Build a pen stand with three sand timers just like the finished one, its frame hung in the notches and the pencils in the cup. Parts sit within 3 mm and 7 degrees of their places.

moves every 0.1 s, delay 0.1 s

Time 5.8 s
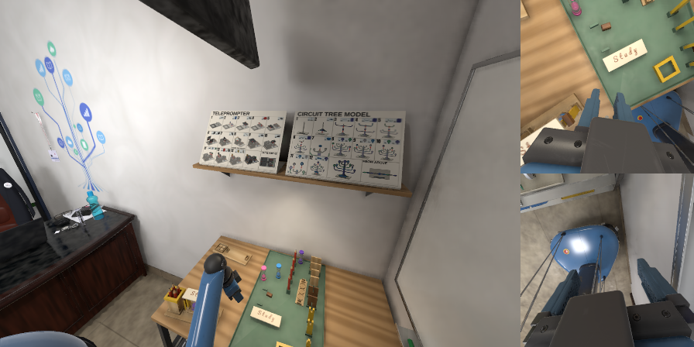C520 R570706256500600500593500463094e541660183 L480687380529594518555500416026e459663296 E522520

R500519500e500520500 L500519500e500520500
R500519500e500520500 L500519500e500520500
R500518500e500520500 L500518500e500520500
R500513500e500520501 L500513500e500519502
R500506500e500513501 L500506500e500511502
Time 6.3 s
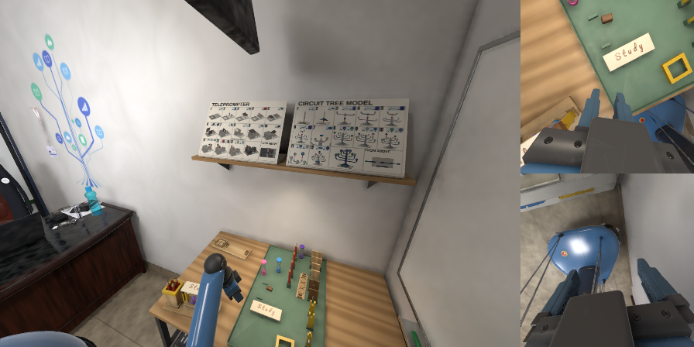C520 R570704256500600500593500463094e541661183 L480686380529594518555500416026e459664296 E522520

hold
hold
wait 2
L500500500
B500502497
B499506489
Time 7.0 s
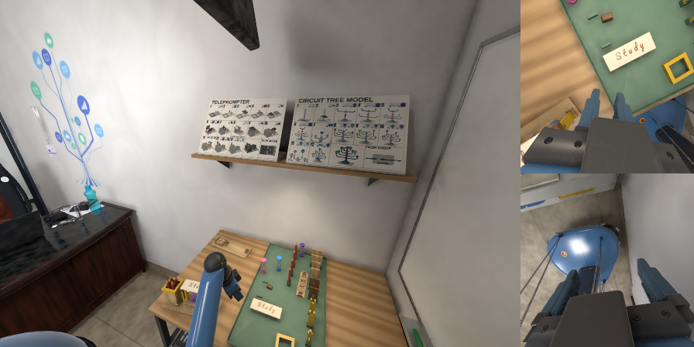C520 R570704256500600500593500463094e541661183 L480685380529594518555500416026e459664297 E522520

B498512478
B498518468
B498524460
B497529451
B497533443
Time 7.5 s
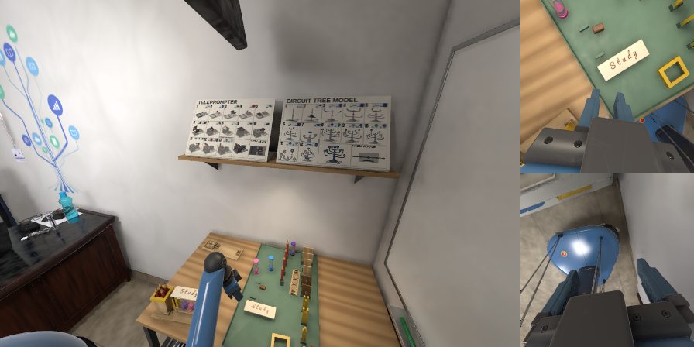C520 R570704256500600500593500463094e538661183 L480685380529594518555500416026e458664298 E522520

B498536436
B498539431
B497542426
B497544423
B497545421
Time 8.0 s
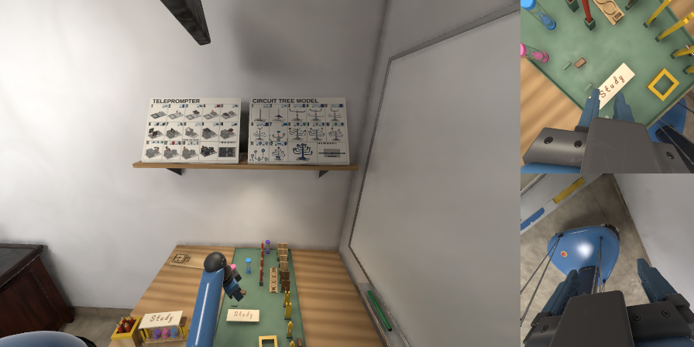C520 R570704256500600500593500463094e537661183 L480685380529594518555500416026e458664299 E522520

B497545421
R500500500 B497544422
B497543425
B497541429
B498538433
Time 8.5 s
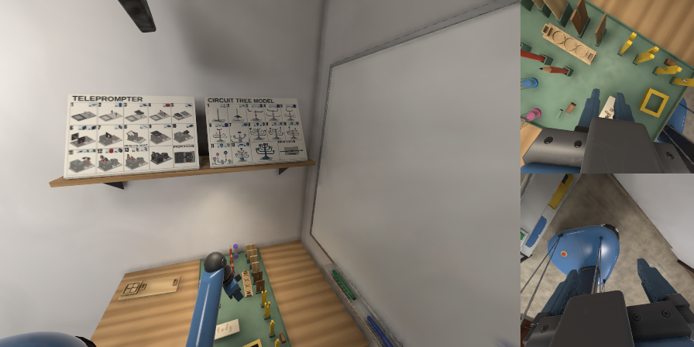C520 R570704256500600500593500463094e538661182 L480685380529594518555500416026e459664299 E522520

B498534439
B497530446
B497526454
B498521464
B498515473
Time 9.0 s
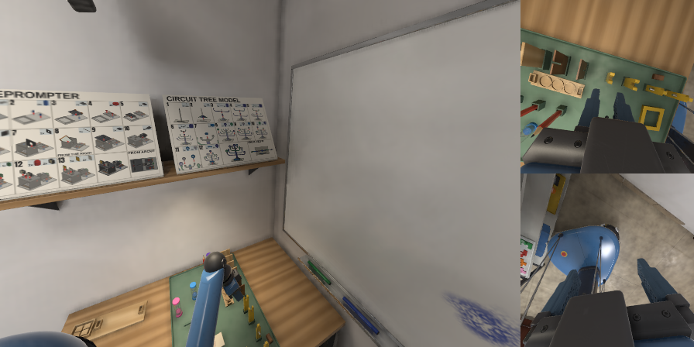C520 R570704256500600500593500463094e540661183 L480685380529594518555500416026e459664298 E522520

B499509483
hold
hold
hold
hold
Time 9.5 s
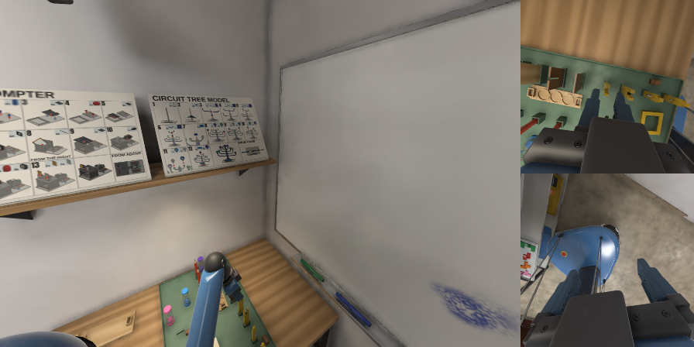C520 R570704256500600500593500463094e541661183 L480685380529594518555500416026e458664297 E522520

hold
hold
hold
hold
hold
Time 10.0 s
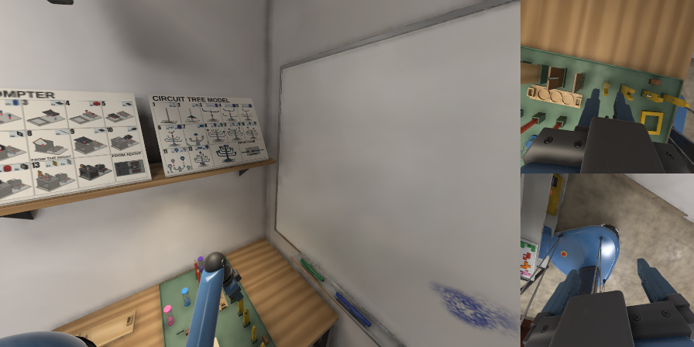C520 R570704256500600500593500463094e542661183 L480685380529594518555500416026e459664297 E522520

E508506
E532525
E566551
E596575
E612588
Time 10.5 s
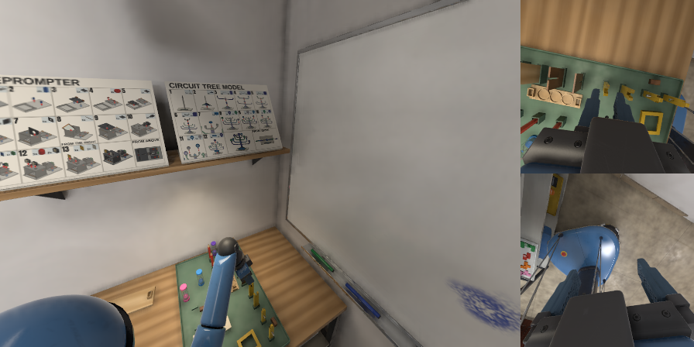C528 R573701244500600500585500448094e533659177 L505683381531594513540500408026e471662303 E531528

E610586
E588569
E554542
hold
hold
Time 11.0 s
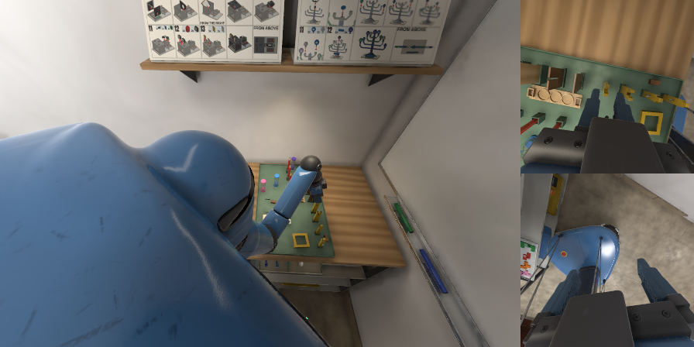C550 R572694211500600500551500414094e505651170 L575675364534594497493500400026e508654311 E559549

hold
hold
hold
hold
L504505499500501500500
L508509498500502500500
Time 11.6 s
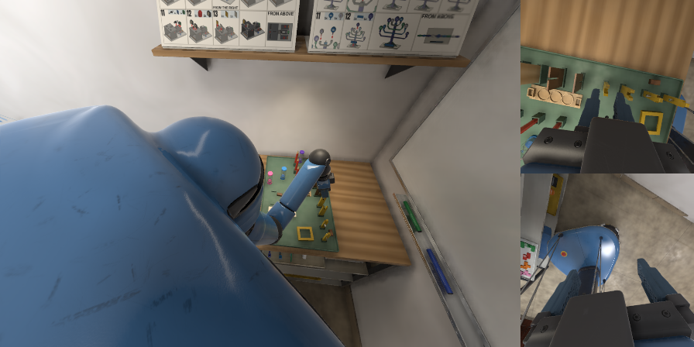C550 R571694209500600500550500413094e504651170 L578676363534594496490500400026e510654311 E560550

L506507499500502500500
L502502500
hold
hold
hold
L500511500
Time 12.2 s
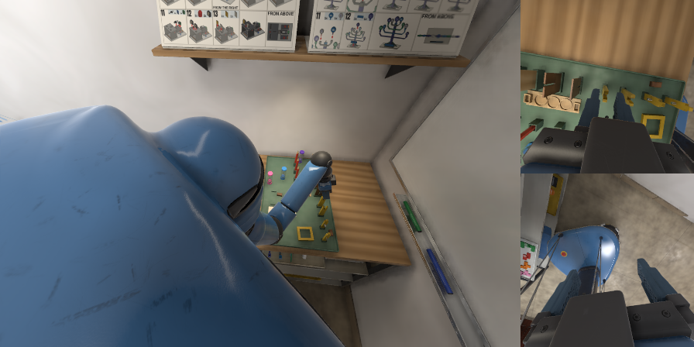C550 R571694209500600500550500413094e504651170 L580678362534594496489500401026e510654311 E560550

L501521500501499500500
L501522500
L500517500
L499510501
hold
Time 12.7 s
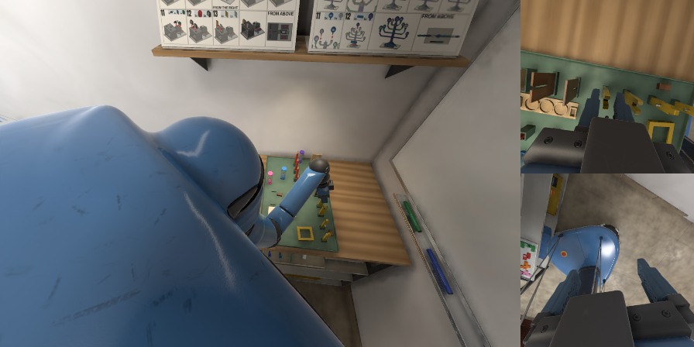C550 R571694209500600500550500413094e504651170 L580687363534594497489500401026e508655308 E560550

L500500500
L500499499500500500474
hold
L500500500
hold
hold
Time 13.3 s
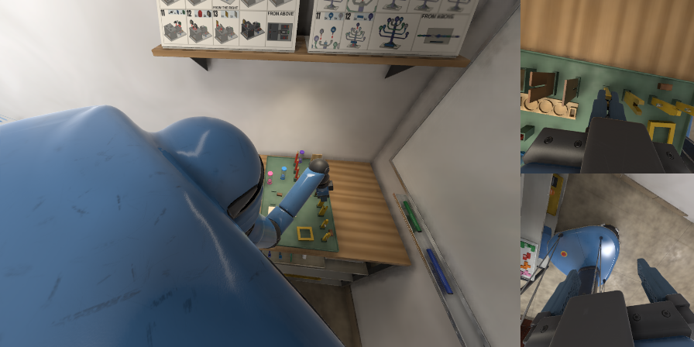C550 R571694209500600500550500413094e504651170 L580687363534594497489500401008e508655308 E560550

hold
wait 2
L500490500
L498481500
L489479502500497500500
L477481505500494500500
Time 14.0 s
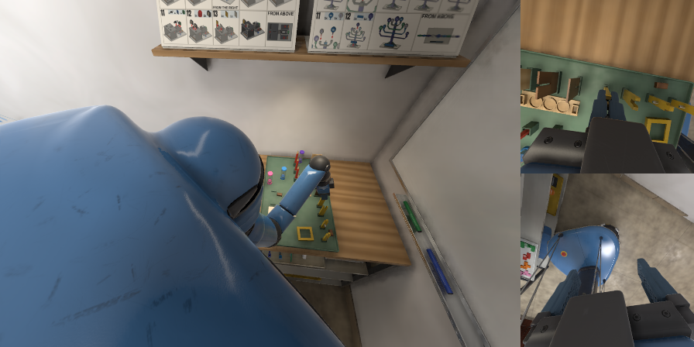C550 R571694209500600500550500413094e504651170 L578681363534594498491501400008e508655309 E560550

L463487509500490500500
L452493512500487500500
L448496514500485500500
L447498516500485500500
L447500517500485501500
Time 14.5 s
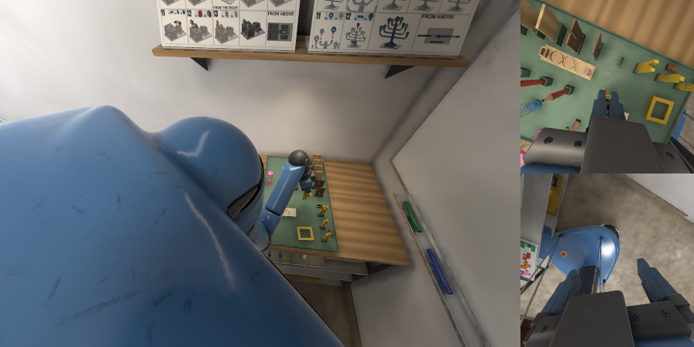C550 R571694209500600500550500413094e504651170 L553677370534594506515501401008e498658304 E560550

L448500518500484501500
L449499520500484501500
L448500521500485500500
L448500522500485500500
L449499523500484501500
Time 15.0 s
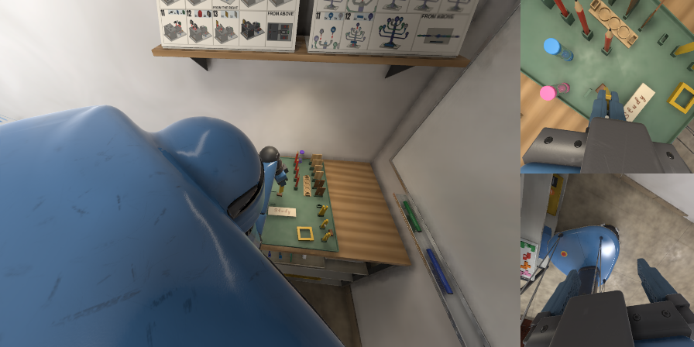C550 R571694209500600500550500413094e504651170 L524676381532594515543500410008e490659303 E560550

L450499525500484501500
L450500527500484501500
L451499528500484501500
L451499529500484501500
L452499530500484500500
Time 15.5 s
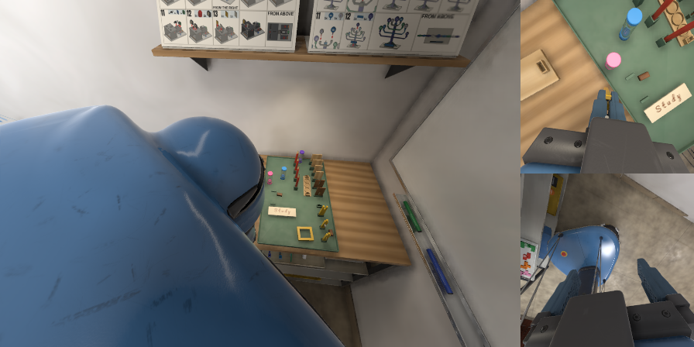C550 R571694209500600500550500413094e504651170 L497676395525594523568500427008e485657310 E560550

L453499531501485500500
L453499532501485501500
L454499533500484501500
L455499534500484501500
L456498535500485501500
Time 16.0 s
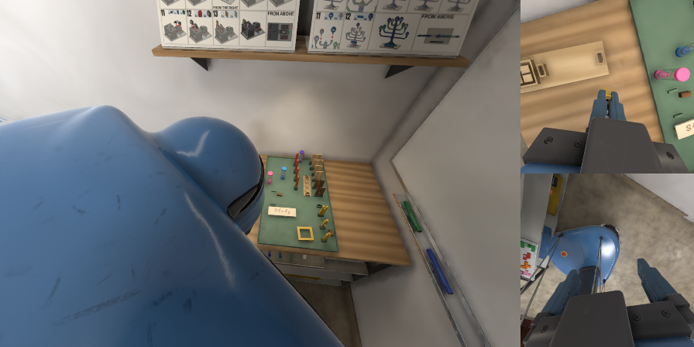C550 R571694209500600500550500413094e504651170 L472676413517594529586500449008e478652324 E560550

L457498536501485500500
L458499537501484500500
L460503536500485501500
L464506534500487501500
L474509525501490501500
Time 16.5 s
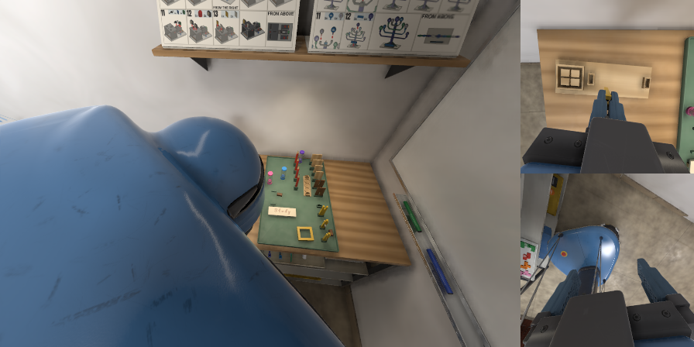C550 R571694209500600500550500413094e504651170 L450677432509594532597500474008e469641339 E560550

L485511516501494501500
L494508507
L498502502
L500499500
hold
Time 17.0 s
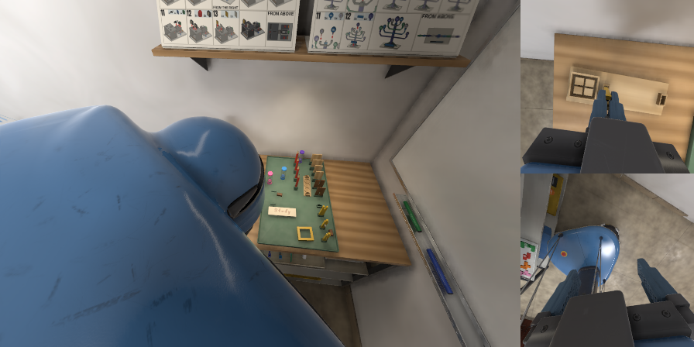C550 R571694209500600500550500413094e504651170 L446680436506594534598501480008e467638341 E560550

hold
hold
L501502501500499499500
L501503501499499499500
L500503501
L500503500
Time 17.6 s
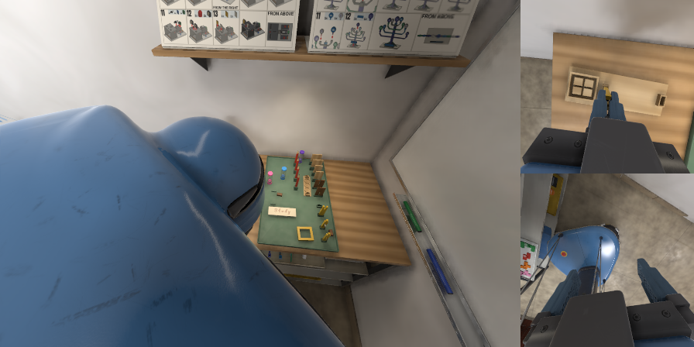C550 R571694209500600500550500413094e504651170 L446681436507594533598500480008e467638342 E560550

L500504500
L500506500
L500507500
L500508499
L500508499
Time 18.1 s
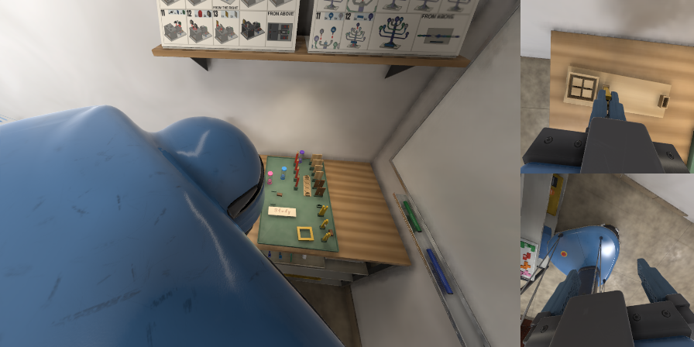C550 R571694209500600500550500413094e504651170 L446685436507594533598500480008e467638342 E560550

L500507500
L500504500
hold
L500501500
L500498500
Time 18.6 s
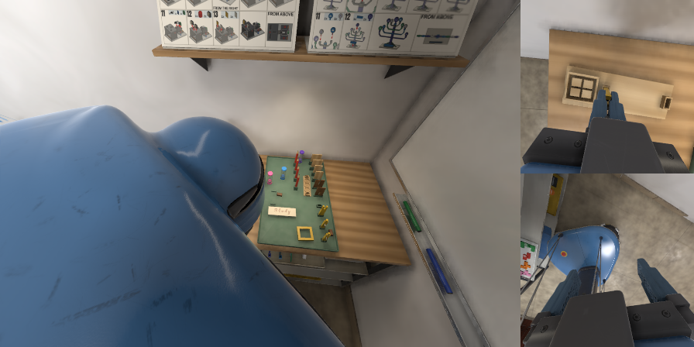C550 R571694210500600500550500413094e504651170 L446686437507594533598500480008e467638342 E560550

L500497500
hold
hold
hold
hold
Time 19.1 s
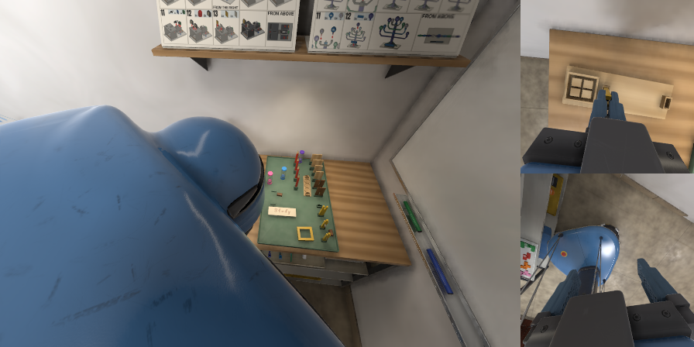C550 R571694209500600500550500413094e504651170 L446685436507594533598500480008e467638342 E560550

hold
L500499500
L500500500500500499515
L500500499500500499511
L500499499500500500500
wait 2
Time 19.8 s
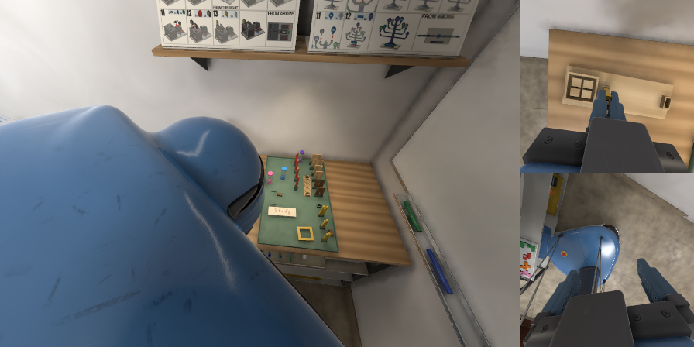C550 R571694209500600500550500413094e504651170 L446685436507594533598500480019e467638342 E560550

hold
L500499500
L500494500
L500488500
L500484500
L502482498
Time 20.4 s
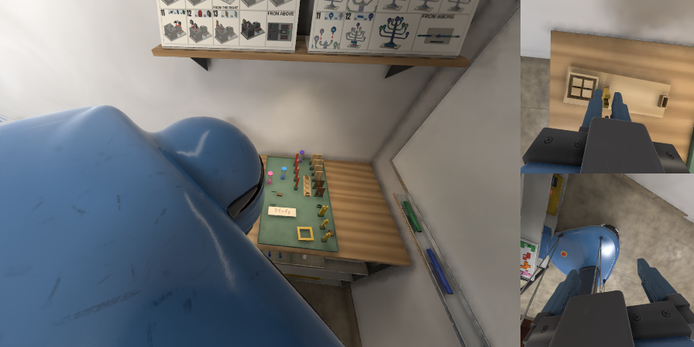C550 R571694209500600500550500413094e504651170 L446682436507594533598499480019e467638342 E560550

L510481493500503500500
L521483487500507500508
L534488479500511500500
L544493473500514500500
L548498470500515500500
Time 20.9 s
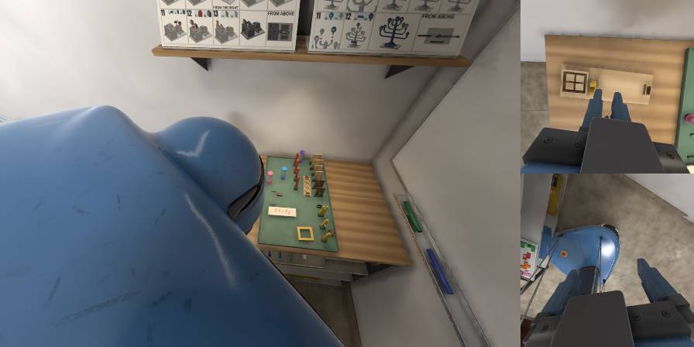C550 R571694209500600500550500413094e504651170 L457673429511594532595500469027e472644336 E560550

L549500470500515500500
L549501470499516499500
L549501470499516499500
L549501469500516500500
L549501469500516500500
